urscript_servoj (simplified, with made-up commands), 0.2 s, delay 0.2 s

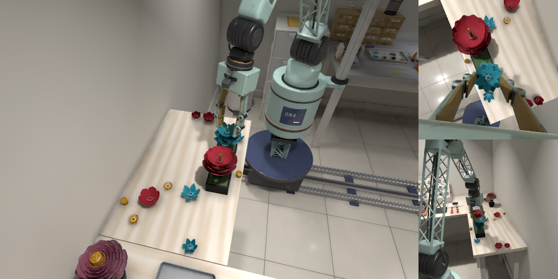R joints 29 20 125 0 25 0, 575 -302 166, 14 -8 -99, -48 -87 0, 71. Torso joints 21. Base. Camera 1278 -208 788, -69 -17 -70, -23 97 0
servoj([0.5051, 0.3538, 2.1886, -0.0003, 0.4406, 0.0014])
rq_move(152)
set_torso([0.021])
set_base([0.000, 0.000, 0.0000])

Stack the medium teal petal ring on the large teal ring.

servoj([0.5060, 0.3544, 2.1876, -0.0006, 0.4407, 0.0009])
rq_move(134)
